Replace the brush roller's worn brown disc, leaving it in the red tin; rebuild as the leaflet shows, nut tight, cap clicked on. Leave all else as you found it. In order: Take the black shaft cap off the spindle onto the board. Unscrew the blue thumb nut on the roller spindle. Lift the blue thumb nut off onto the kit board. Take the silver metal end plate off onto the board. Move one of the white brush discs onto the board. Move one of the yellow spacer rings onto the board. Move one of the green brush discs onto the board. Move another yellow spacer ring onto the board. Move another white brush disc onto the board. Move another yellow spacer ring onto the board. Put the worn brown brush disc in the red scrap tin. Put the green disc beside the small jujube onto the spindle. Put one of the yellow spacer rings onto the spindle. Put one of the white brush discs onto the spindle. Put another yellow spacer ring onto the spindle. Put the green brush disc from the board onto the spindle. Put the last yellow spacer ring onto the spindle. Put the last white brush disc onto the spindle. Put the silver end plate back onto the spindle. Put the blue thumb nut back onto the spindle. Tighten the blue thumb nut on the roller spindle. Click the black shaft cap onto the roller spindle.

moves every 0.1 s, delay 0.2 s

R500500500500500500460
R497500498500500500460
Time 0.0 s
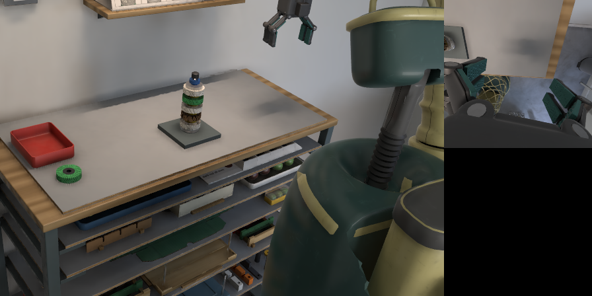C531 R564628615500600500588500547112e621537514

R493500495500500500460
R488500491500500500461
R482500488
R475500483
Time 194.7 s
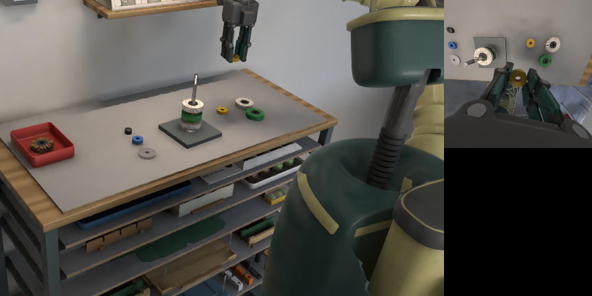C531 R524631591500600500589500546029e645584580

R465499473e467493493
R468500474e469494493
R475503481e476496495
R482506488e483499497
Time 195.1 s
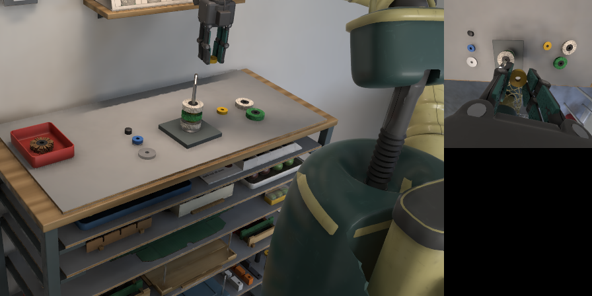C531 R508630580500600500589500546029e630580577

R490507493e490501500
R496508496e496503502
R499509498
R500510499
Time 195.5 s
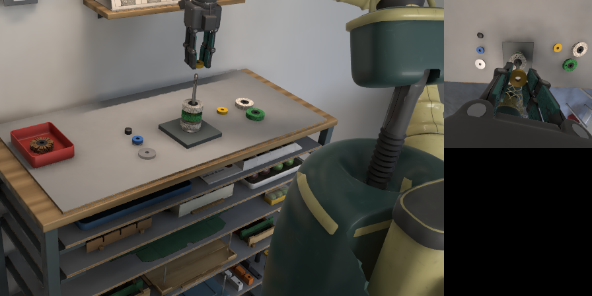C531 R501633575500600500589500546029e621579576

hold
hold
hold
hold
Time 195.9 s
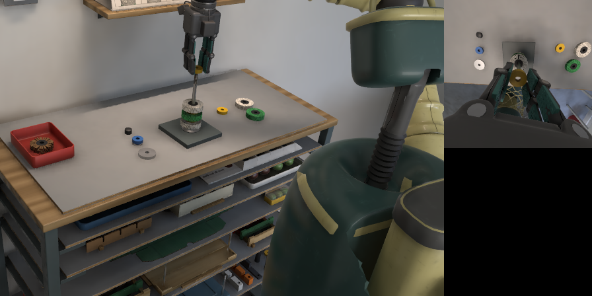C531 R501636575500600500589500546029e621580577

R500502500
R501505501
R501506501
R500506501
R500506500
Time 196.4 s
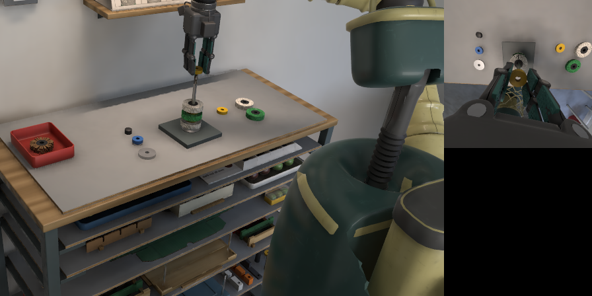C531 R501637575500600500589500546029e622580577

R501505499
R501503499
hold
hold
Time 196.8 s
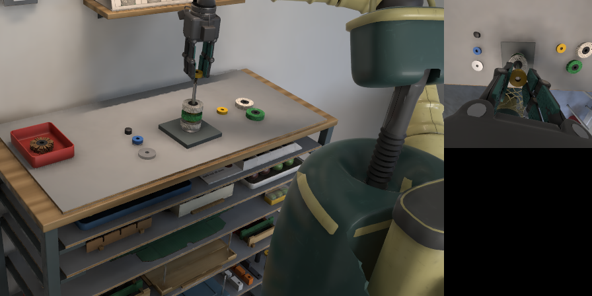C531 R502640575500600500589500546029e622581578

R500504500
R499509500e499505504
R499514500e498507505
R499517500e499507505
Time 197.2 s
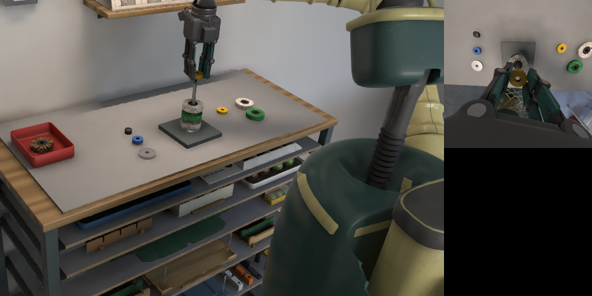C531 R502641575500600500589500546029e622582578

R500518500e499507505
R500518501e499506504
R500519500e499506504
R500518500e499506504
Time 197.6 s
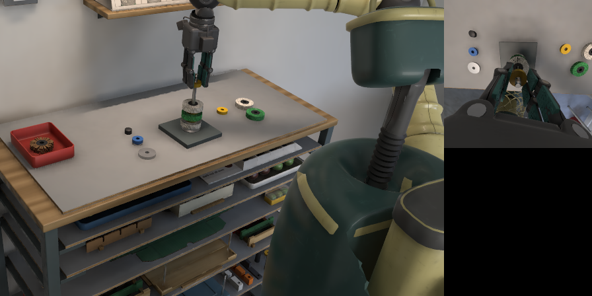C531 R501647575500600500589500546029e621584580

R500517500e499506504
R500515500e498506504
R500511500
R500508500
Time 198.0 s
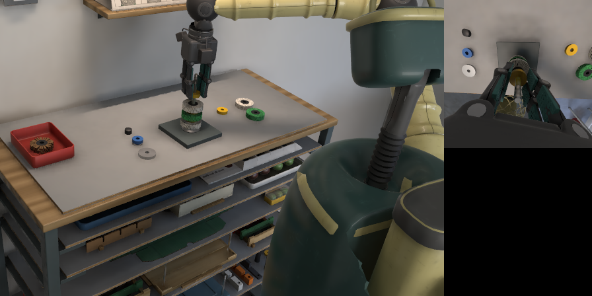C531 R501655575500600500589500546029e621586581

R500506500
R500506500
hold
hold
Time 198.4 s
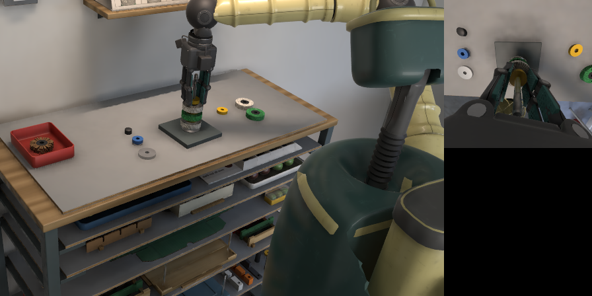C531 R501659575500600500589500546029e621588582

R500500500
hold
R500500500500500500523
hold
hold
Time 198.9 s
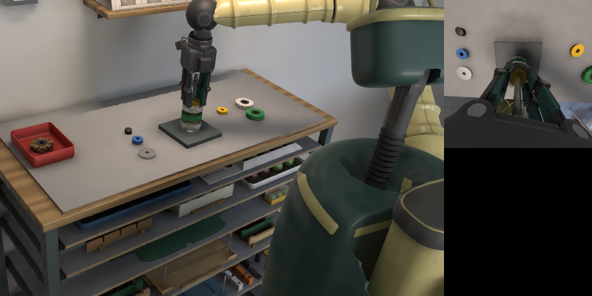C531 R501660575500600500589500546029e621588583

hold
hold
hold
R500495500
R500489499
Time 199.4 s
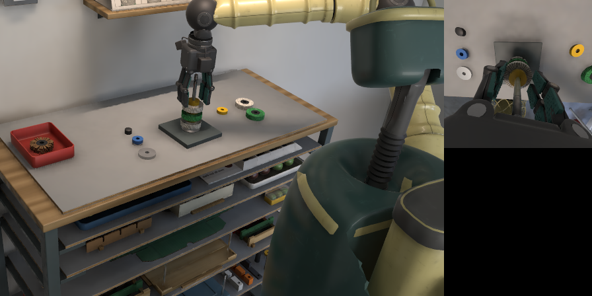C531 R501660575500600500589500546052e621588583

R500480499e501494496
R499474499e501493495
R499469499e501491494
R500467499e501489492
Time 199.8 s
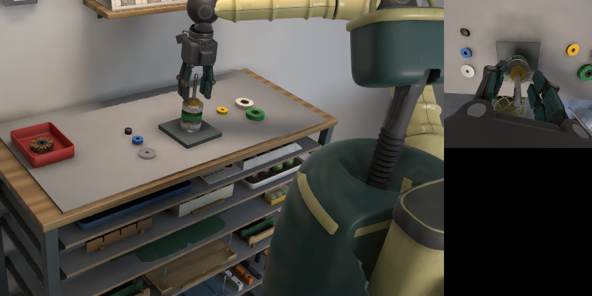C531 R502654575500600500589500546052e621586582

R500465499e501488491
R501467500e502490492
R509473507e509493496
R519481515e519497501
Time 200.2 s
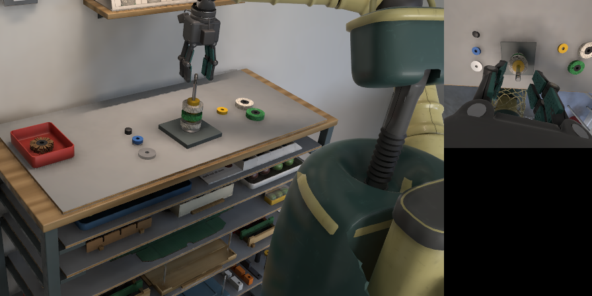C531 R502640575500600500589500546052e622582578

R529490523e528502505
R535497528500500500524e533506507
R536500530e535508508
R536499530e534509507
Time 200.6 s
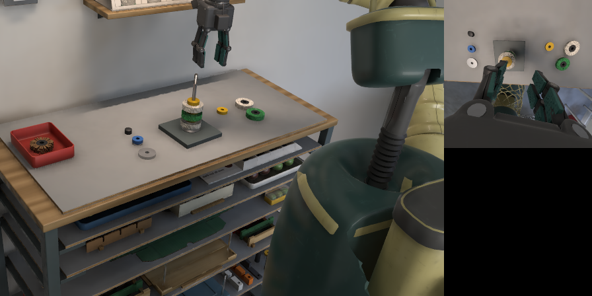C531 R513633584500600500589500546054e634581579

R537499530e534509505
R539500529e535510504
R539499529e534510504
R537499530e531510503
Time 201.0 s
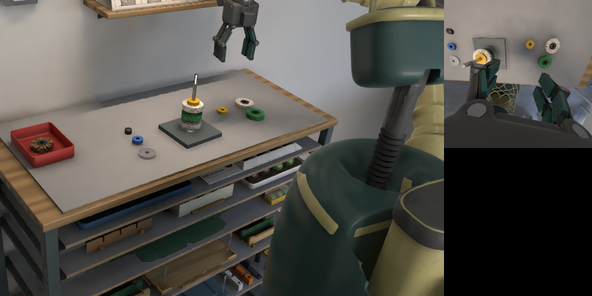C531 R528633595499600500589501546076e645585580

R532504527e527511503
R527511522e522512503
R521518516501500499500e518512504
R515524511e514513505
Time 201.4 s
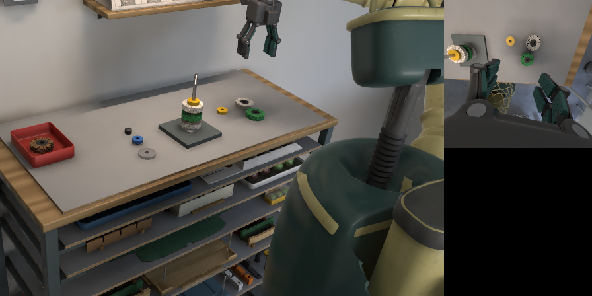C531 R544634606499600500589501546076e660589582

R508532507e509513506
R503538505e505515507
R501542502e503515508
R500544499e502515508
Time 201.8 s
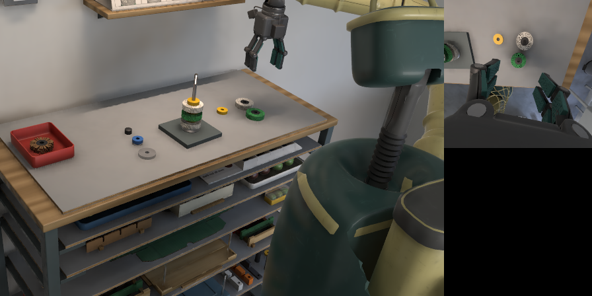C531 R549648611500600500589500546076e667597584

R500543498e502515507
R500541498e501516507
R500537499e501514507
R500530500e500511506
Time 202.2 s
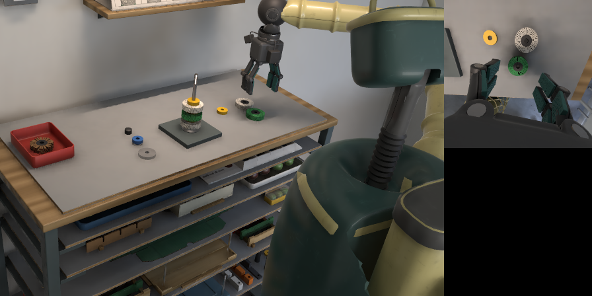C531 R550667611500600500589499546076e667604587

R500522500
R500514500
R500506499
hold
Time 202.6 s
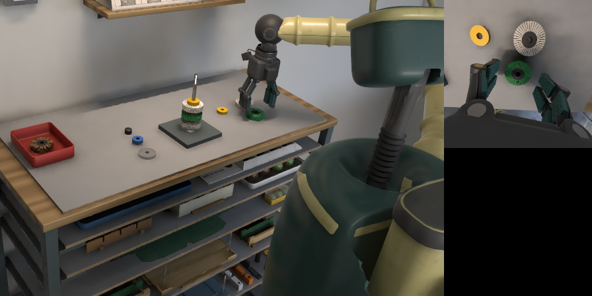C531 R550677611500600500589500546076e667607589

hold
hold
R500503500
R500506500
R500509499
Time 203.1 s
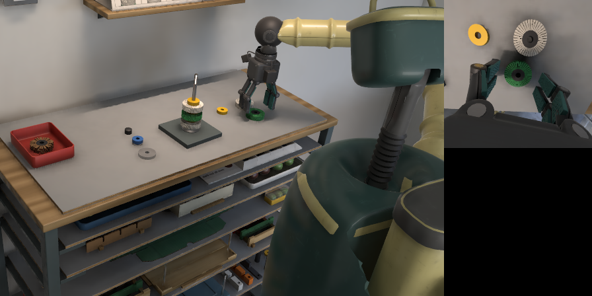C531 R550678611500600500589500546076e667607589

R500510499
R500509500
R499507500
R499504500
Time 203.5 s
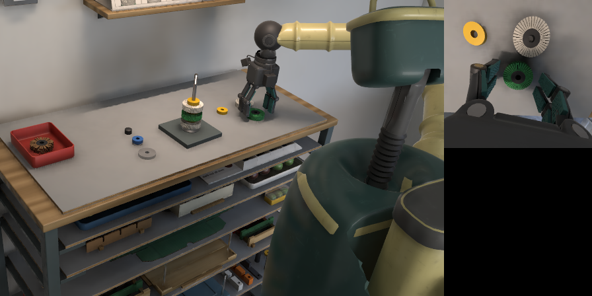C531 R550681611500600500589500546076e667608590

hold
hold
R500500499500500500475
Re501504501
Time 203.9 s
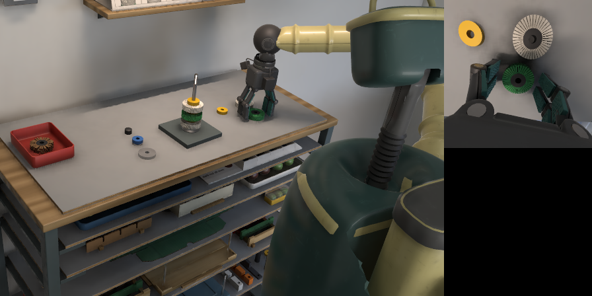C531 R550684611500600500589500546076e667609590

hold
hold
R500499500
R500499500500500500494
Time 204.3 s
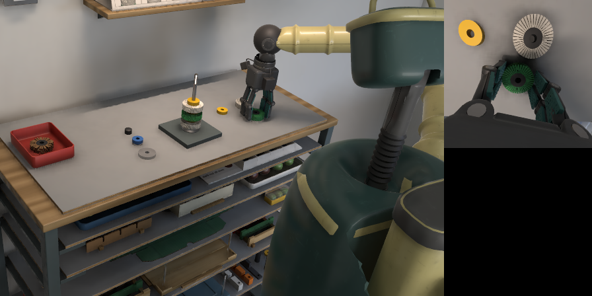C531 R550684611500600500589500546055e667610590

hold
hold
hold
R499495499
R499489499
